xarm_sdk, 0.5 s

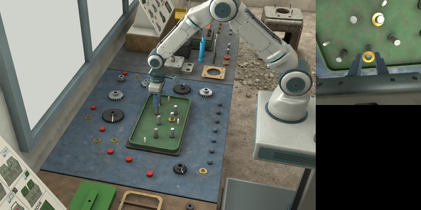R 594 -17 66, 0 0 -100, 0 100 0, 28. Base. Camera 282 1265 1039, 19 -78 -60, -97 -24 1
arm.set_servo_cartesian([594.1, -17.4, 66.1, -180.0, 0.0, -180.0])
arm.set_gripper_position(216)
base.move(0.0, 0.0, 0.0)

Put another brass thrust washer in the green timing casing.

arm.set_servo_cartesian([594.1, -17.3, 54.8, -180.0, 0.0, -180.0])
arm.set_gripper_position(177)
base.move(0.1, 0.0, 0.0)
